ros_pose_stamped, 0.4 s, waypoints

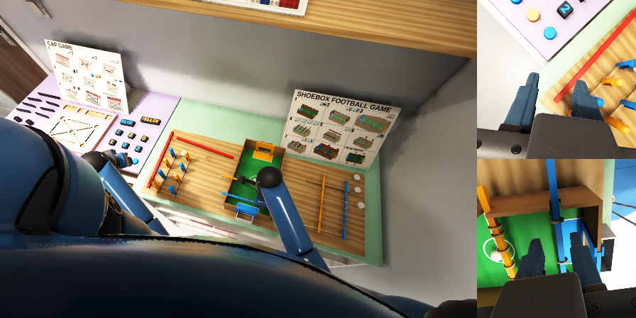R 362 2 99, 0 0 -100, -100 -5 0, 32. L 328 538 195, 40 30 -87, 60 -80 0, 40. Base. Camera 93 19 909, 46 13 -88, 28 -96 0
right_pose: {position: {x: 0.3616, y: 0.0017, z: 0.0987}, orientation: {x: -0.726, y: 0.688, z: 0.000, w: 0.001}}
right_gripper: {position: 0.0319}
left_pose: {position: {x: 0.3282, y: 0.5380, z: 0.1952}, orientation: {x: -0.917, y: -0.305, z: -0.246, w: 0.080}}
left_gripper: {position: 0.0402}
base: {forward: 0.0000, left: 0.0000, turn_left: 0.000}

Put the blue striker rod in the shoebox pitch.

right_pose: {position: {x: 0.3835, y: -0.0927, z: 0.1156}, orientation: {x: -0.852, y: 0.524, z: -0.002, w: 0.000}}
left_pose: {position: {x: 0.3281, y: 0.5375, z: 0.1956}, orientation: {x: -0.917, y: -0.304, z: -0.244, w: 0.081}}
base: {forward: -0.0003, left: -0.0002, turn_left: 0.000}
